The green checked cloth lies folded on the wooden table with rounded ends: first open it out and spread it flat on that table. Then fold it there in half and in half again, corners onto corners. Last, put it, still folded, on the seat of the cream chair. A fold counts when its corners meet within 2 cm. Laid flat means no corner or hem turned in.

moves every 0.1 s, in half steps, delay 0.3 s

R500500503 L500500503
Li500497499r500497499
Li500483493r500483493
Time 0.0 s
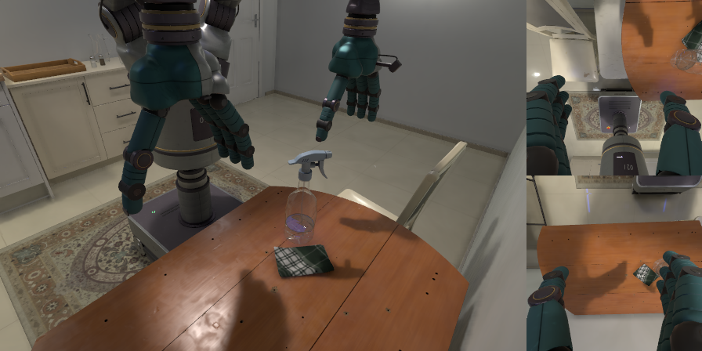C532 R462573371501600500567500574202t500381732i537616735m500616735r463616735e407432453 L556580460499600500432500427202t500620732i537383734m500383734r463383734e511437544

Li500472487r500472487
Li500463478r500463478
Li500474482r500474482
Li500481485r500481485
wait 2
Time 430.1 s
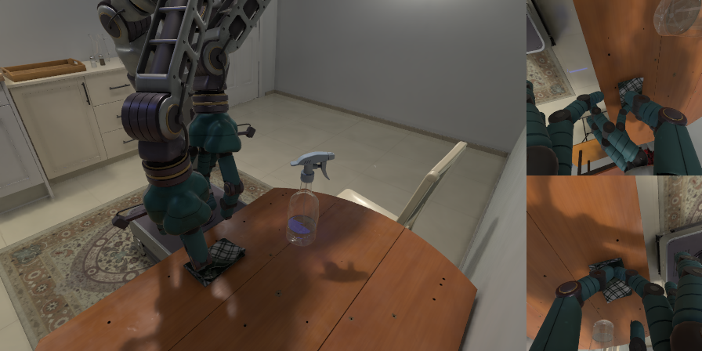C532 R459630371510599505449501586000t500486732i537634728m500508734r463631729e461473452 L468616403505596473560476424045t500538732i537336707m500465734r463336706e508473509

R499502501i500495502
R499504501i500495502
Ri500495502
hold
hold
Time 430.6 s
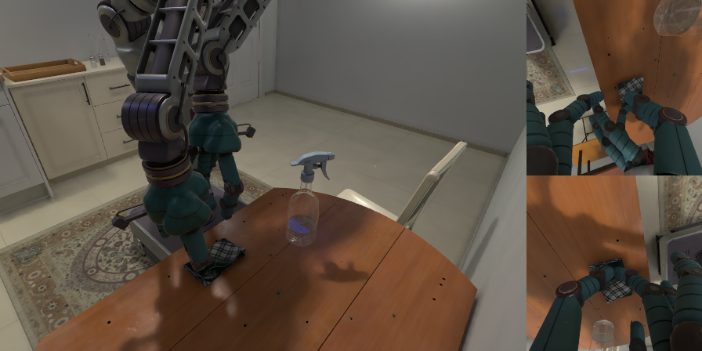C532 R459630371510599505449501586000t500486732i537627731m500508734r463625732e461474452 L468616403505596473560476424045t500538732i537336707m500465734r463336706e508473509

R500502503
hold
hold
hold
R500504503
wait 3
R503504500m500482491
R503504497t500502497i500510495m500493495r500510495
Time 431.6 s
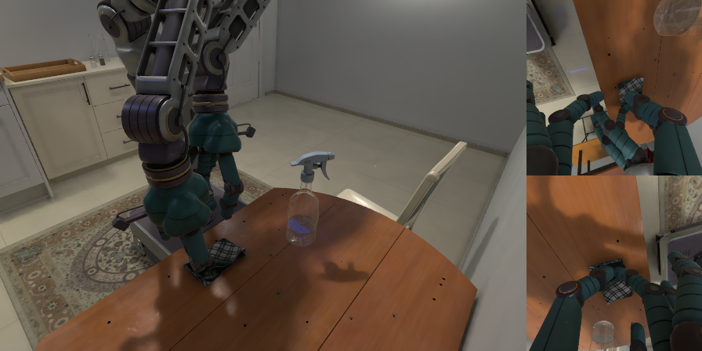C532 R459631371510599505449501586000t500486731i537624732m500508734r463625732e461474452 L468616404505596473560476424045t500538732i537336707m500465734r463336706e508473509

R504502496t500486500i500522488m500514499r500522488
R503502497t500476501i500530482m500527501r500528483
R503502497t500476502i500528481m500528502r500525483
R501502499t500478501i500518486m500518501r500520485
R503502497t500483500i500509492
R503502497t500487500
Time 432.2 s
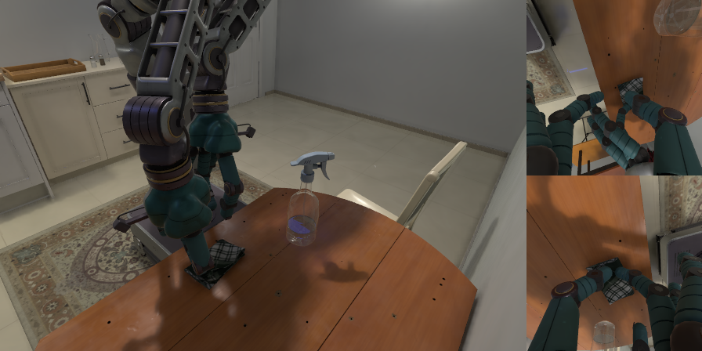C532 R460631369510599505449501586026t500472731i537650718m500526734r463649719e461475452 L468616403505596473560476424045t500538732i537336707m500465734r463336706e508473509

R503502497
R503502497i500501499
R504502499t500499501
R504502499t500501501
R504500499t500503501
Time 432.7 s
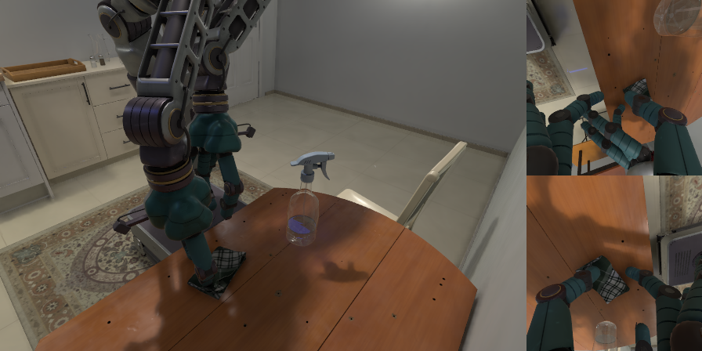C532 R460631368510599505449501586057t500452731i537664707m500538735r463664707e461476451 L468616403505596473560476424045t500538732i537336707m500465734r463336706e508473509

R503502497t500503501
R503502497t500503501
R504502499t500503500
R504502499501500501500t500502500
R504502499t500502500
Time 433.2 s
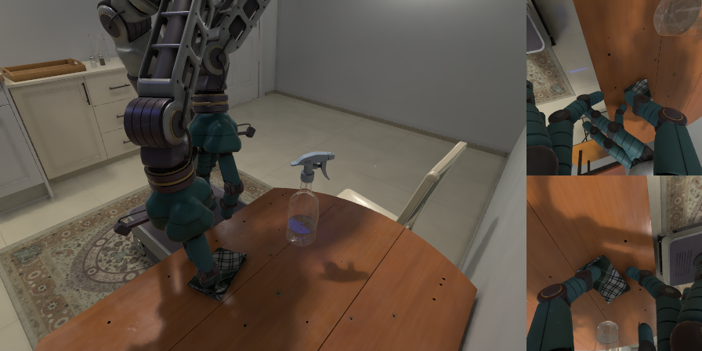C532 R461631367510599504449501586053t500456732i537664706m500538735r463664707e461477451 L468616404505596473560476424045t500538732i537336707m500465734r463336706e508473509

R504502499
R503502497
R503502497
hold
R503502500
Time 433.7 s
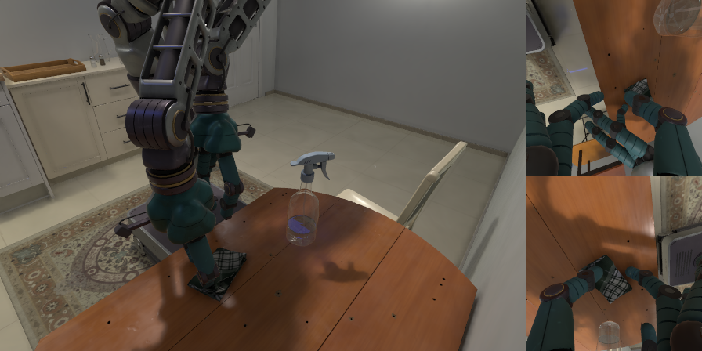C532 R462631366509599505449501586049t500460732i537664706m500538735r463664707e461478450 L468616404505596473560476424045t500538732i537336707m500465734r463336706e508473509

R501502501
hold
Rt500498501
hold
hold
